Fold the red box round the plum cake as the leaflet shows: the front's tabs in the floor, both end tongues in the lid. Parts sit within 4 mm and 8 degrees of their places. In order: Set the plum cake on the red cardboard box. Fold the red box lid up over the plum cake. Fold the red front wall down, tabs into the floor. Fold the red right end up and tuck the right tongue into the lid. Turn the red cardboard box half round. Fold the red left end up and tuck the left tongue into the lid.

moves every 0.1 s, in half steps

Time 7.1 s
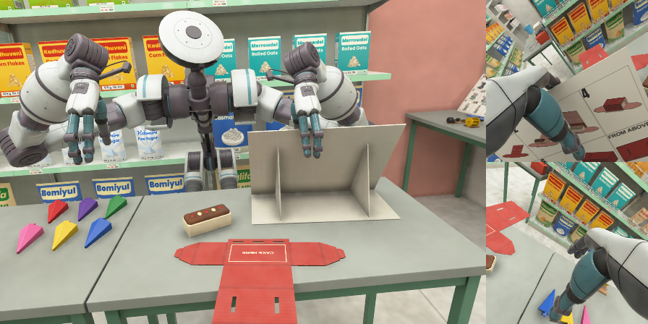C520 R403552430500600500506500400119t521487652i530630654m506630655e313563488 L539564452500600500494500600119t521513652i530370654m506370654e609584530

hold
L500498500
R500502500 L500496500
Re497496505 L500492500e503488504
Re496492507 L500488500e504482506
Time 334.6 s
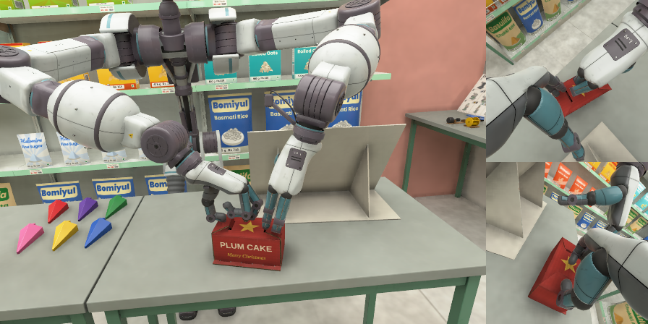C520 R489596405510599498597490478021t524529632i525588635m509554593e355505436 L515583408489582557533449579119t521514652i530370653m506370655e586485488

R501508498 Lm499491499
R501510498
hold
R502508496
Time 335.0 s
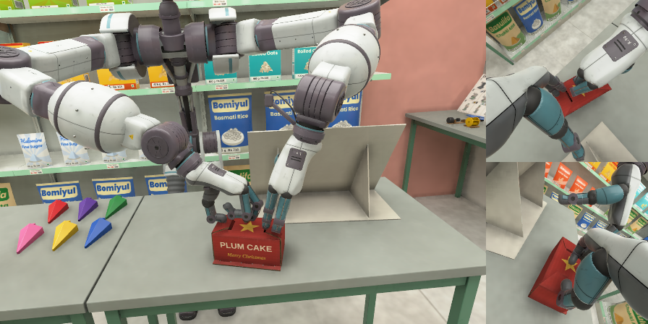C520 R489597405510599498597490478021t524529632i525588635m509554593e355506436 L515583408489582557533449579119t521514652i530370653m506370655e586485488

R502508496
R501508498
R501510498
hold
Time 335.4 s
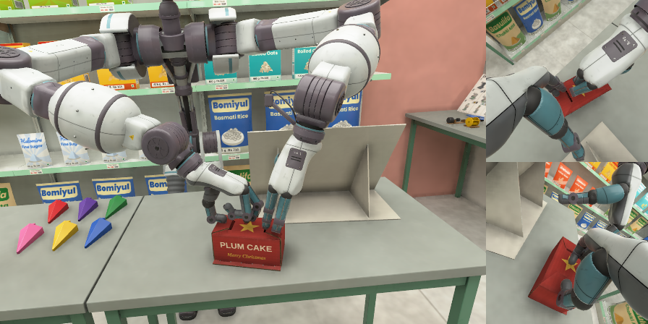C520 R489597405510600498597490478022t524529632i525588635m509554593e356506436 L515583408489582557533449579119t521514652i530370653m506370655e586485488

R501512498
R501512498500500500500
Rt500500501
R501512498
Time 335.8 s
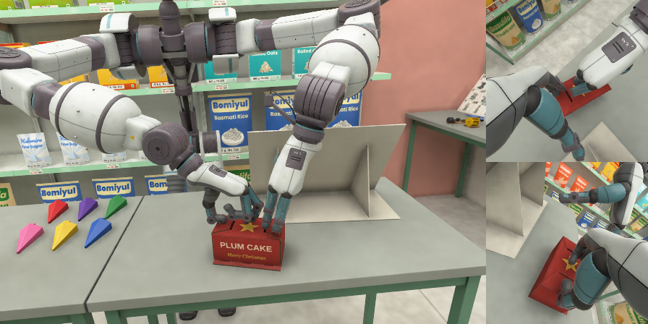C520 R489598405509600498597491478021t524529632i525588635m509554593e356506436 L515583408489582557533449579119t521514652i530370653m506369655e586485488

R502514496
R502514496 Lm499492498
R502514496
hold
Rt501499501
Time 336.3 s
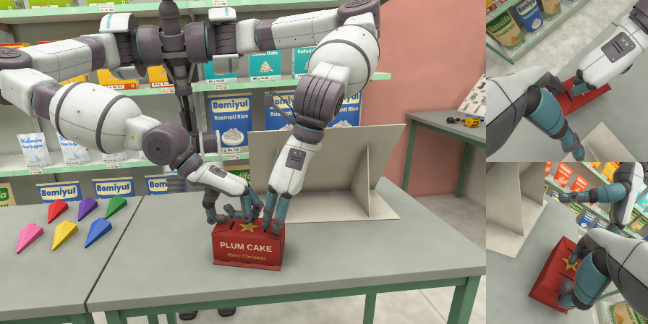C520 R489598405509600498597491478021t524529632i525588635m509554593e356506436 L515583408489581557533449579119t521514652i530370653m506369654e586485488

Lm499493500
hold
R501514498 L502514501
hold
hold
Rt500499502
hold
hold
Lm499493500
hold
hold
Rt500498502
hold
hold
Rt501498502
hold
hold
hold
Lm499492500
hold
hold
hold
L501516503
hold
L501514503
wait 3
R501510498 L501512503m499492499
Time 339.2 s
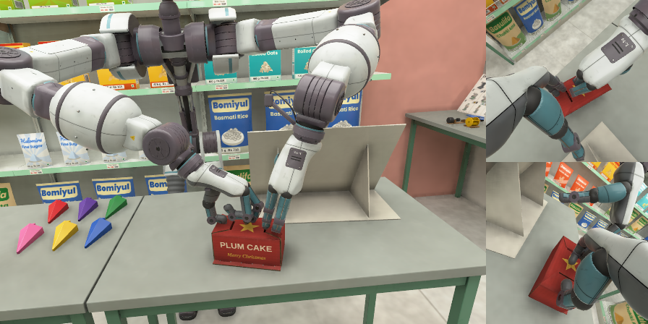C520 R489598405509600498597491478021t524529632i525588635m509554593e356506436 L515583408489582557533449580119t521514652i530370653m506370655e586485488

R498506499 L499510502
R498500499e496494500 L501506503
R498494499 L501500503
R496486500 L504492502
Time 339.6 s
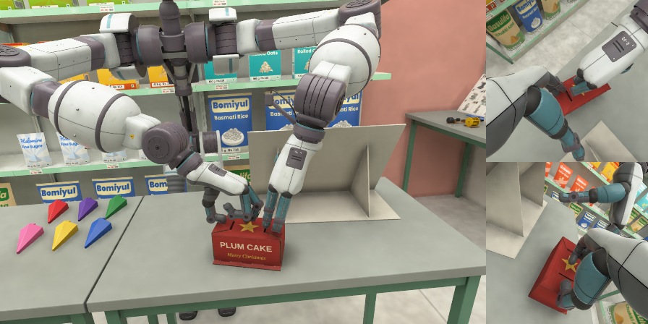C520 R489597405509600498597490478023t525528634i525588635m509554593e356505436 L515582408489581558533448579119t521514652i530370653m506367655e586485489

R493478501t500498500i500502500 L507482499m499495498
R491476504 L513476493m500500499
R487476507 L521476490m501506500e500486500
R484478505t499497501i499504501 L528478489m501506501
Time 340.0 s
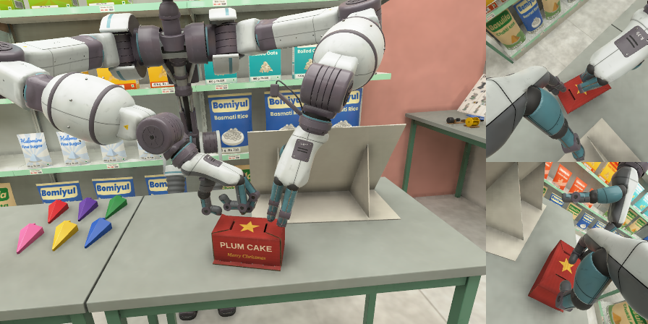C520 R487591406510599498597490478025t525526634i525590635m509554593e352502436 L519577407490580559533447578119t521514652i530370653m506366654e587483489

R479476503t500499500i500502500e479478505 L534476486
R476472503t499496503i499504503 L538476483
R472472506t500498501i500501501 L541480485m500501500
R467478508t498495506i498504506 L544490489
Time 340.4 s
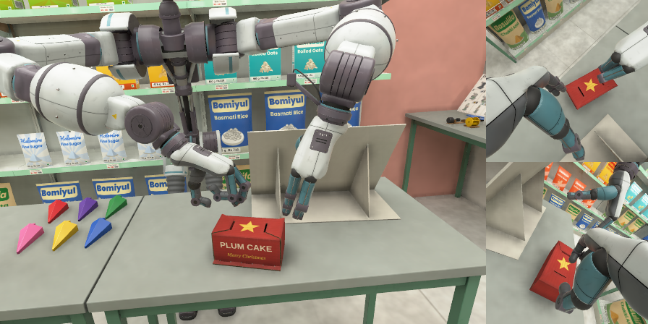C520 R481585407510600498597490478030t524523636i524594637m509554593e346498438 L527572404489580559533447578119t521514652i530370653m506369654e587482490

R468472506t498498503i499502502 L545486487
R468474506t498495507i499503506 L547486488
R469476509t499498504i500501501 L547488490
R462476508t497497506i498504506e464480513 L550488490
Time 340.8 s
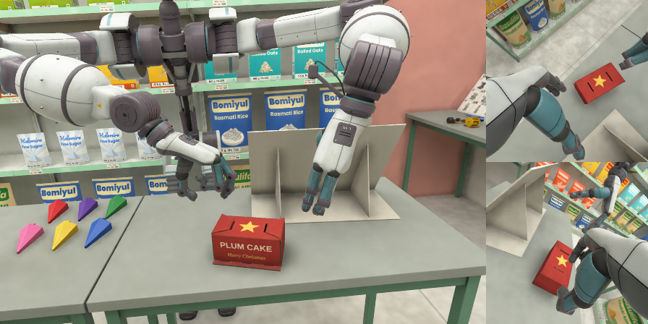C520 R474579408510599497597490478037t522518643i523597643m509554593e339494440 L538569401489580559533447578119t521513652i530370653m506369654e589482492

R460478509t499499503i500501501 L549488487
R460482509t500497504i499502505 L549490487e498494499
R460484509i500500502 L547494486
R462482508t501497505i499504508 L547496486
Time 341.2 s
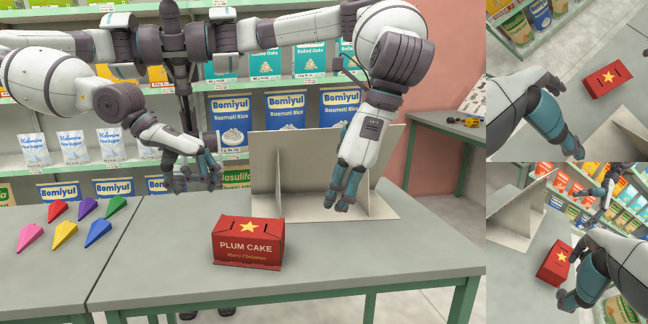C520 R465574410510599497597490478041t521515648i522600648m509554593e330491444 L548566398489580559533447578119t521514652i530370653m506369654e589482493

R464486509t501500502i500501502 L546502490
R468484506t500499504i500501505 L541496489
R470484507t500498502i500501501 L538496492
R472488506t499496503i500505503 L532500494
